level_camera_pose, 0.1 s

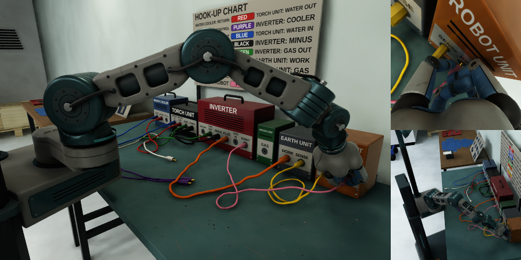R 398 336 629, 48 78 40, 64 0 -77, 11, tips 0 -13 157, -12 0 130, 0 17 157, 23 0 97. Base. Camera 391, -1 28 96, 100 2 0
R600584407548578540564500423011t500500500i500500500m500500500r500500500 B500500500

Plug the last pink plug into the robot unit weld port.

R600583408548578540564500423000t500499502i499500500m500488494r501500502
